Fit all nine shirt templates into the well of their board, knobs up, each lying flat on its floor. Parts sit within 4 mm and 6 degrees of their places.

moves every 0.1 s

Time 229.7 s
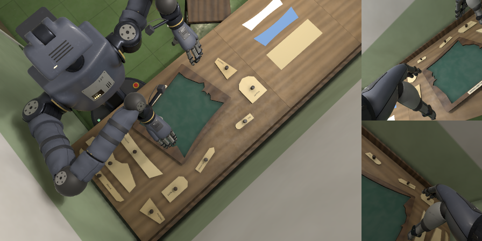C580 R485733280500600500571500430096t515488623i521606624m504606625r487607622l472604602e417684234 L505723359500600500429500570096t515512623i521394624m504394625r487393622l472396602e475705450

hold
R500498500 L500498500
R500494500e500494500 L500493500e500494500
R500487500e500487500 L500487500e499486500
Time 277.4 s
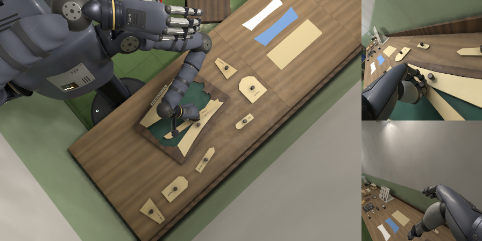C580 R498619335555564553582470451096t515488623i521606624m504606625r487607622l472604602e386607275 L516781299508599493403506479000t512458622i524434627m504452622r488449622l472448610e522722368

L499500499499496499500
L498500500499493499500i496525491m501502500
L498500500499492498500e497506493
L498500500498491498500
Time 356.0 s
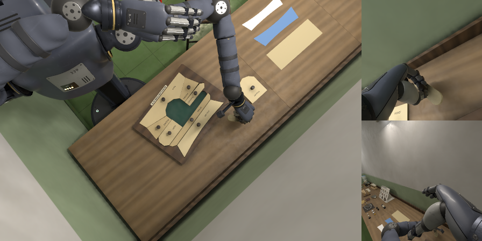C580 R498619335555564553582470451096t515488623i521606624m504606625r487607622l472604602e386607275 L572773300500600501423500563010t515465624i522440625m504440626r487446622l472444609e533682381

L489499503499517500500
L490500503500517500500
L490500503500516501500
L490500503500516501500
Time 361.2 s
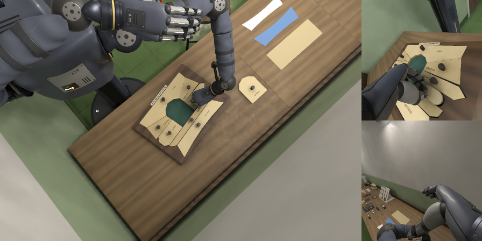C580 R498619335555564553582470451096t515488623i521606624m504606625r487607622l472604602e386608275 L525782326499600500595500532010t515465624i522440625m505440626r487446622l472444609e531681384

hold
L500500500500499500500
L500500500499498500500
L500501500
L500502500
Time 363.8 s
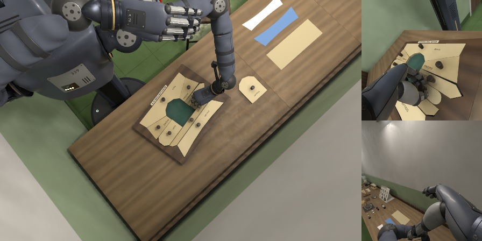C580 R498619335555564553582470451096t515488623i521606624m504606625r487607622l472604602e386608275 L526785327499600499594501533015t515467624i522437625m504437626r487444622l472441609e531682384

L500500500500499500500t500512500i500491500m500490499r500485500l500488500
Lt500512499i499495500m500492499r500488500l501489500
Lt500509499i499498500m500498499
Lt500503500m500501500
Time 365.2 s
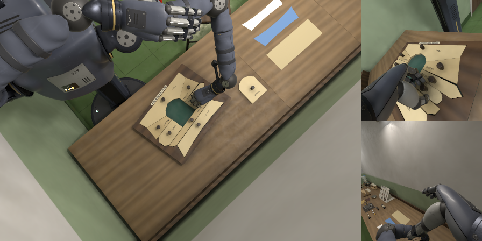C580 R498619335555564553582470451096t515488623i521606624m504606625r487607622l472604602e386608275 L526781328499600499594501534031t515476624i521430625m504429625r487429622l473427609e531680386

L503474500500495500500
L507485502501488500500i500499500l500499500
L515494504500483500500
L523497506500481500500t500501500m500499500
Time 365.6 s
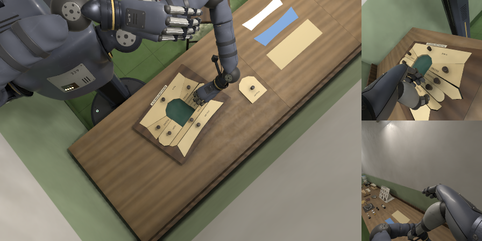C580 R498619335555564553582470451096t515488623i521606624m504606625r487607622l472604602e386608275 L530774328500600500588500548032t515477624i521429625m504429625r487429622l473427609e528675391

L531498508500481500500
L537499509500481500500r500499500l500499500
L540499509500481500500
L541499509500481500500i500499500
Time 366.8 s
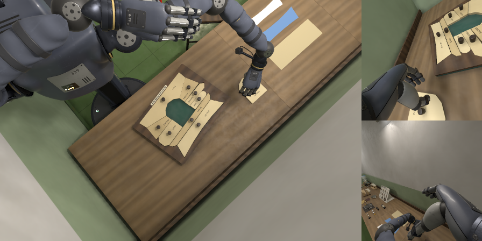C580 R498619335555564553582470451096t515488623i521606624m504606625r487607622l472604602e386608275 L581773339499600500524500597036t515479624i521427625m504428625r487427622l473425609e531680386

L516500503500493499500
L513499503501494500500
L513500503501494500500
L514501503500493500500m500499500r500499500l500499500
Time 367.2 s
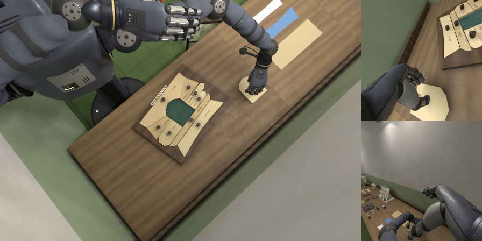C580 R498619335555564553582470451096t515488623i521606624m504606625r487607622l472604602e386608275 L587773341499600501514500599037t515479624i521427625m504428625r487427622l473425609e532683383

L516502504500490499500
L520503506500485499500
L516511505500485500500
L508523503500490500500
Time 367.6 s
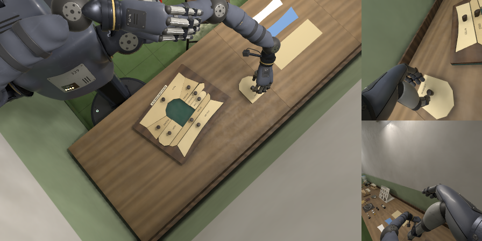C580 R498619335555564553582470451096t515488623i521606624m504606625r487607622l472604602e386608275 L595775343499600500495500600037t515479624i521427625m504427625r487426622l473424609e532687382

L502526500500495499500
L501522499500498499500e497521496
L501515499
L499512500
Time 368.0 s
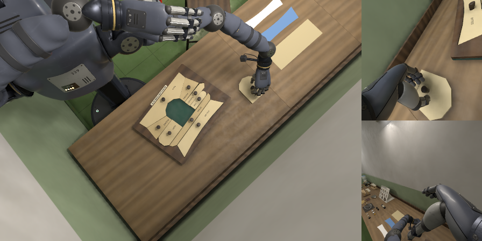C580 R499619335555564553582470451096t515488623i521606624m504606625r487607622l472604602e386608275 L595785343500600500491500600037t515479624i521427625m504427625r487426622l473424609e531696379

L500507500
L500504500
L500502499
hold
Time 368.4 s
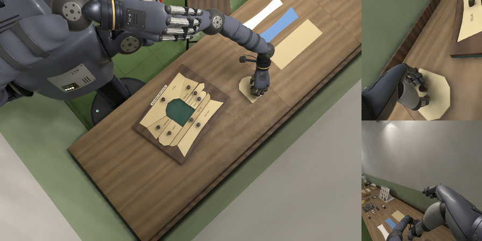C580 R498619335555564553582470451096t515488623i521606624m504606625r487607622l472604602e386608275 L595787342500600500491500600037t515479624i521427625m504427625r487426622l473424609e531699378

hold
hold
Lt500496500i500505500m500505500r500505500l500504500
hold
Lt500496500i500505500r500506500l500504500
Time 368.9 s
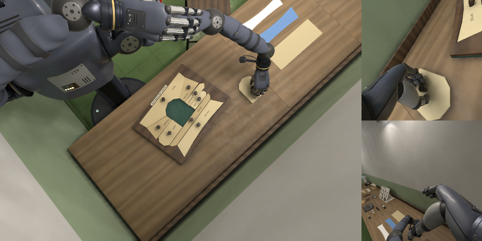C580 R498619335555564553582470451096t515488623i521606624m504606625r487607622l472604602e386608275 L595787342500600500491500600030t515476624i521431625m504431625r487430622l472428609e531699378

Lt500496500i500505500m500505500r500506500l500504500
Li500505500m500505500r500506500l500505500
Lt500497500i500505500m500505500r500506500l500505500
Lt499496500i500505500m500505500r500506500l500505500
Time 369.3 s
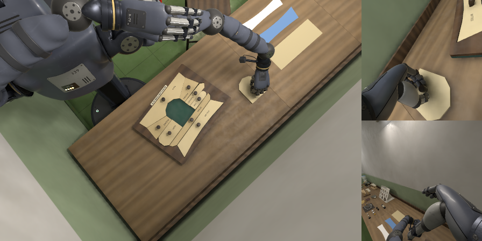C580 R498619335555564553582470451096t515488623i521606624m504606625r487607622l472604602e386608275 L595787342500600500491500600021t516472624i521437625m504436625r487437622l472433610e531699378

Li500505500m500505500r500506500l500506500
Lt500496500i500505500m500505500r500506500l500506500
Lt500496500i500505500m500505500r500506500l500506500
Lt501500500i500501500m500501500l500506500
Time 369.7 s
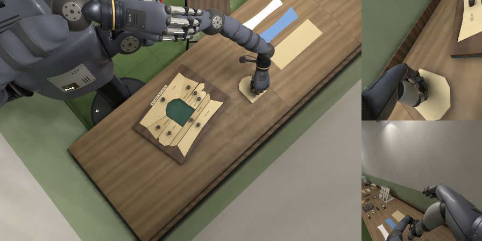C580 R498619335555564553582470451096t515488623i521606624m504606625r487607622l472604602e386608275 L595787342500600500491500600013t515469625i521441626m504441626r487445622l472440610e531699378

Lt501493498i500504498m500501499
Lt501486495i499507497m500503498
Lt502481494i499509497m500504498
Lt501484495m500505498
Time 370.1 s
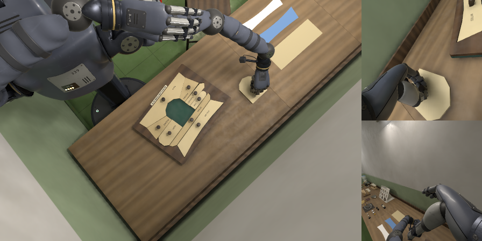C580 R498619335555564553582470451096t515488623i521606624m504606625r487607622l472604602e386608275 L595787342500600500491500600011t515467624i521442625m504440625r487446622l472444610e531699378

Lt501489497i500507498l500501500
Lt501490497
hold
hold
Le498504502
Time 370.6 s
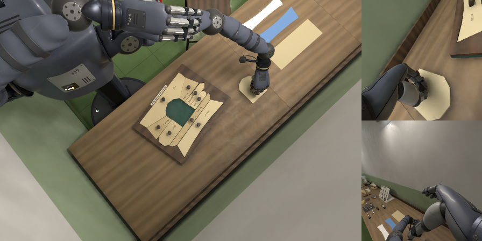C580 R498619335555564553582470451096t515488623i521606624m504606625r487607622l472604602e386608275 L595787342500600500491500600011t515467624i522442625m504441625r487446622l472445610e531699378

hold
Le497507504
hold
Le496508504
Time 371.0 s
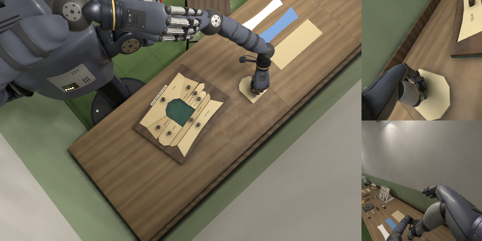C580 R498619335555564553582470451096t515488623i521606624m504606625r487607622l472604602e386608275 L595787342500600500491500600011t515467624i522442625m504441625r487446622l472445610e529701380

Le495509504
Le495510503
Le496509502
Le496510501
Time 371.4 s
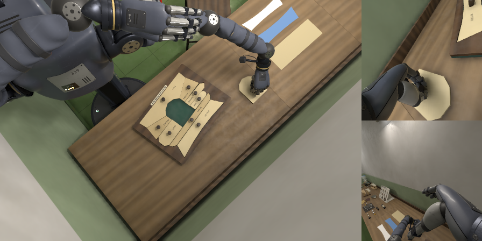C580 R498619335555564553582470451096t515488623i521606624m504606625r487607622l472604602e386608275 L595787342500600500491500600011t515467624i522442625m504441625r487446622l472445610e528705381

Le496510501
Le495511500
Le495511500
Le495511499
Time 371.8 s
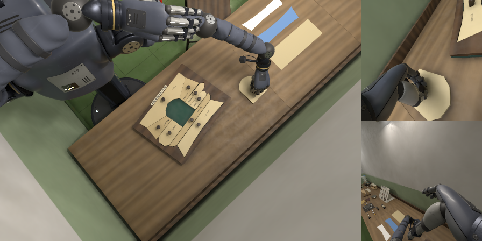C580 R498619335555564553582470451096t515488623i521606624m504606625r487607622l472604602e386608275 L595787342500600500491500600010t515467624i522442625m504441625r487446622l472445610e526710381

Le495512498
Le495512497
Le496512496
Le496512495
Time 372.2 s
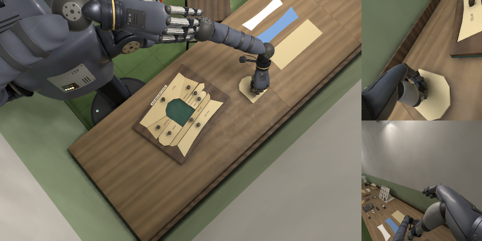C580 R498619335555564553582470451096t515488623i521606624m504606625r487607622l472604602e386608275 L595787342500600500491500600010t515467624i522442625m504441625r487446622l472445610e524715380

Le496512493
Le496511492
L500498500e496510493
L499490500
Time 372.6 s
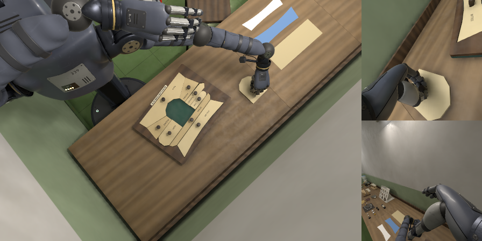C580 R498619335555564553582470451096t515488623i521606624m504606625r487607622l472604602e386608275 L595787343500600500491500600010t515467624i522442625m504441625r487446622l472445610e522720377

L499481499
L494472498500499500500
L485469496500498500500t500489497i499507498
L473476492500498500500t500487496i499508497m501506498
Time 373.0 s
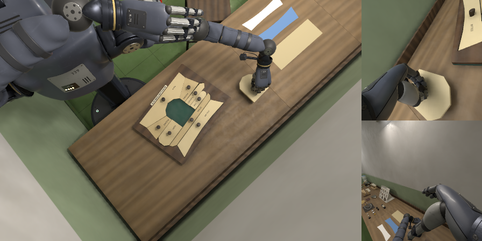C580 R499619335555564553582470451096t515488623i521606624m504606625r487607622l472604602e386608275 L593777342500600500489500599010t515467624i522442625m504441625r487446622l472445610e518720386

L463486488500498501500t500485495i499509496m501506497
L458493487500498501500t501484495m501507497
L458495487500498500500
L459496487499498500500
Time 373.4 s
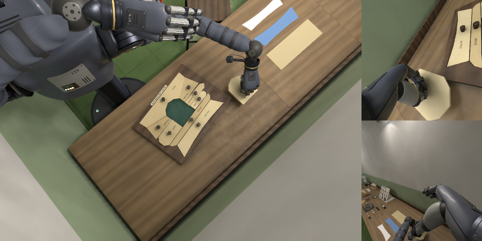C580 R498619335555564553582470451096t515488623i521606624m504606625r487607622l472604602e386608275 L576773337500600501486499599010t515467624i521443625m504441625r487446622l472445610e506725397

L459497487499498501500
L459497488500498501500
L458498489500498500500
L458498490500497500500
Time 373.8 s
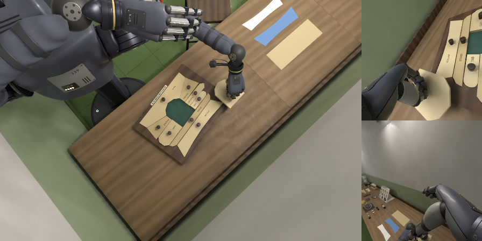C580 R498619335555564553582470451096t515488623i521606624m504606625r487607622l472604602e386608275 L558772332500600500483500598010t515467624i521443625m504440625r487446622l472445610e495729404

L457497491e475503514
L457498491500498501500
L456500491500497501500
L457500490499497500500
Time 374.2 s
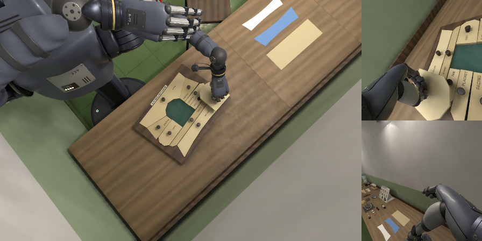C580 R498619335555564553582470451096t515488623i521606624m504606625r487607622l472604602e386608275 L540771328500600501478499598010t515467624i521443625m504440625r487446622l472445610e484731409

L458499489499498500500
L459499488500498500500
L459499485500498500500
L461499482500498501500
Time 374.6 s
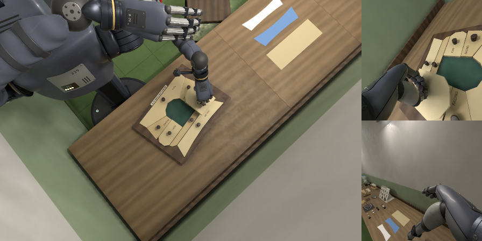C580 R498619335555564553582470451096t515488623i521606624m504606625r487607622l472604602e386608275 L522771323501600500475500597010t515467624i521443625m504440625r487446622l472445610e473734411

L462499480500498501500
L463501479500498501500
L464503479500498500500
L470510482500498500500
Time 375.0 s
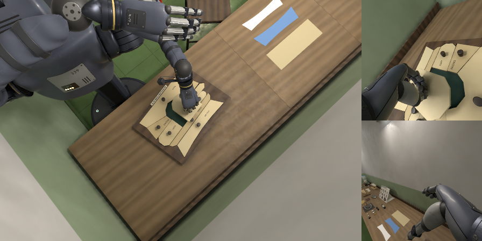C580 R498619335555564553582470451096t515488623i521606624m504606625r487607622l472604602e386608275 L506772314500600500472500596010t515467624i521443625m504440625r487446622l472445610e466739407

L478518486
L488522492500499501500
L496520498
L499512500
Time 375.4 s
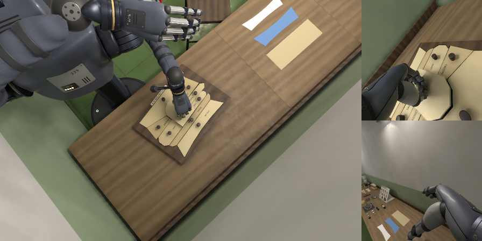C580 R498619335555564553582470451096t515488623i521606624m504606625r487607622l472604602e386608275 L500780310499600500470499595010t515467624i521443625m504440625r487446622l472445610e460742405

L500505501
hold
hold
L500499500500500499500
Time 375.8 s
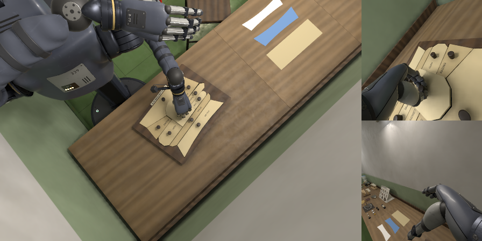C580 R498619335555564553582470451096t515488623i521606624m504606625r487607622l472604602e386608275 L500781311499600500470499595010t515467624i521443625m504440625r487446622l472445610e460742405

L500500500500500498500
L499500500499501498500
L499500500499501498500t502484495i499508498m500508496e493501500
L499500500500500498500
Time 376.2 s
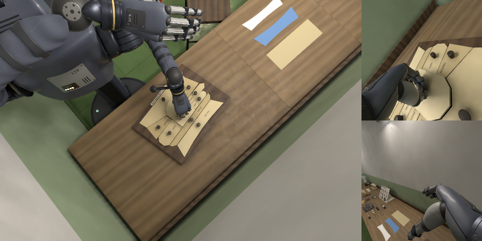C580 R498619335555564553582470451096t515488623i521606624m504606625r487607622l472604602e386608275 L500781311502600499471501596010t515467624i521443625m504440625r487446622l472445610e458742405

L499500500500500498500
hold
L500500500
hold
hold
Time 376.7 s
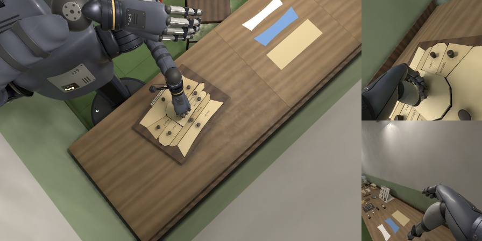C580 R498619335555564553582470451096t515488623i521606624m504606625r487607622l472604602e386608275 L500781311503600499471502596010t515466624i521443626m504441625r487446622l472445610e457742405

L500500500500503500500
L499500501500505500500
L499500501500504501500
L500501501
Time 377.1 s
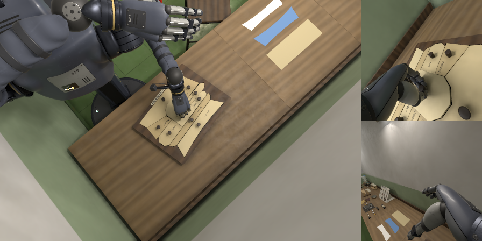C580 R498619335555564553582470451096t515488623i521606624m504606625r487607622l472604602e386608275 L499782311503600499476501597010t515466624i521443626m504441625r487446622l472445610e460741406

L500502500
L499503500
L499503500
L500502500
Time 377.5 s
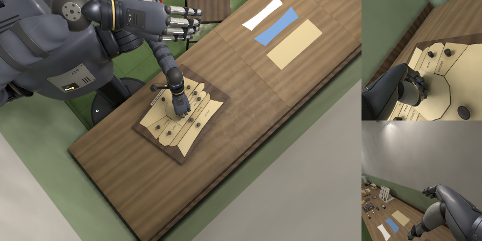C580 R498619335555564553582470451096t515488623i521606624m504606625r487607622l472604602e386608275 L499783311503600499476501597010t515466624i521443626m504441625r487446622l472445610e460741406

hold
hold
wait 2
L499500499
hold
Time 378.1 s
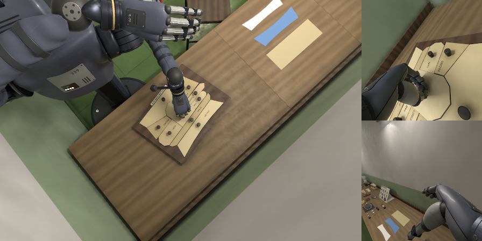C580 R498619335555564553582470451096t515488623i521606624m504606625r487607622l472604602e386608275 L499783311503600499476501597010t515466624i521443626m504441625r487446622l472445610e460741406

L499501500t500485495i499509496
hold
L499501500500501500500
L500501500
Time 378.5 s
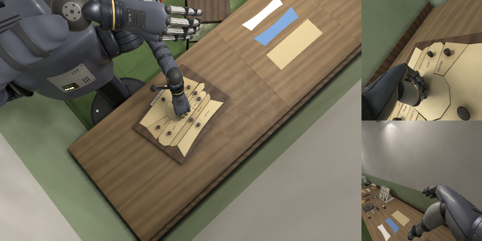C580 R498619335555564553582470451096t515488623i521606624m504606625r487607622l472604602e386608275 L499784311503600499476501597009t515466624i521443625m504441625r487446622l472445610e459741406

L500501500
L500501500
hold
hold
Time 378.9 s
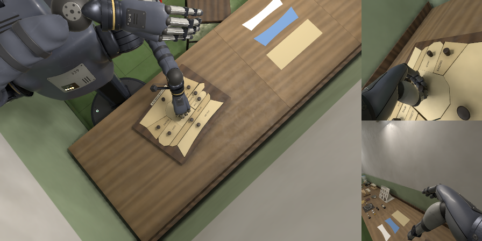C580 R498619335555564553582470451096t515488623i521606624m504606625r487607622l472604602e386608275 L499784311503600499477501597011t515467624i521442625m504440625r487446622l472445610e460741406

hold
L500500500t500492498i499504499m501504498
Lt500501500i500501500m500501500
Lt500501500i500499500m500499500r500498500l500498500
Lt500503500i500497500m500497500r500497500l500497500
Lt500503500i500496500m500496500r500495500l500495500
Lt500508500i500490500m500492500r500489500l500491500
Lt500506500m500493500l500487500
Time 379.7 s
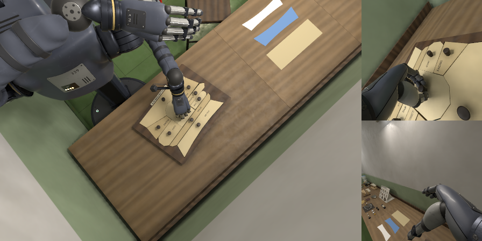C580 R498619335555564553582470451096t515488623i521606624m504606625r487607622l472604602e386608275 L499784311503600499477501597020t515472624i521437625m504436625r487441622l472439610e460741406

Lr500491500
Lr500494500l500493500
hold
hold
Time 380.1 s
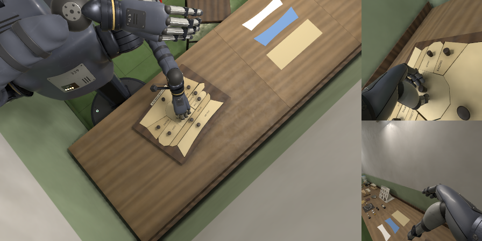C580 R498619335555564553582470451096t515488623i521606624m504606625r487607622l472604602e386608275 L499784311503600499477501597030t515476624i521431625m504431625r487430622l472428610e460741406

hold
hold
L500495500
L500490501
L500487501
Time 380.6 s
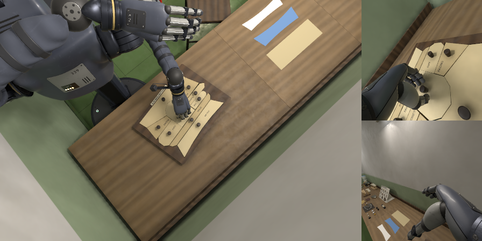C580 R498619335555564553582470451096t515488623i521606624m504606625r487607622l472604602e386608275 L499782311503600499477502597030t515476624i521431625m504431625r487430622l472428610e460741406

L500484501t500504500i500496500m500496500r500496500l501496500
L502472501500501500500
L505462504500502500500i500496500m500496500
L512465515500504501500t500509500i500491500m500492500r500492500l500492500
